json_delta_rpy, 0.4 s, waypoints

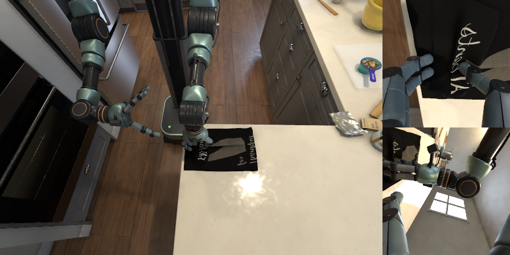R 576 59 1112, 3 100 -8, -33 9 94, 126, tips 0 -78 144, 12 104 128, -12 103 128. L 601 192 936, 3 0 -100, 0 100 0, 40, tips 0 29 145, 12 -28 146, -12 -28 146. Camera 859 242 1586, -47 -11 -88, -6 99 -9

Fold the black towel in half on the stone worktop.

{"right": {"position": {"x": 0.0, "y": -0.1, "z": 0.0}, "thumb": {"thumb_x": 0.0, "thumb_y": -0.2, "thumb_z": 0.6}, "index": {"index_x": 0.0, "index_y": 0.3, "index_z": -0.3}, "middle": {"middle_x": 0.0, "middle_y": 0.1, "middle_z": -0.2}}, "left": {"position": {"x": -0.4, "y": 0.8, "z": 14.8}, "thumb": {"thumb_x": 0.0, "thumb_y": 0.2, "thumb_z": -0.1}, "index": {"index_x": 0.0, "index_y": -0.8, "index_z": 0.4}, "middle": {"middle_x": 0.0, "middle_y": -0.5, "middle_z": -0.2}}}
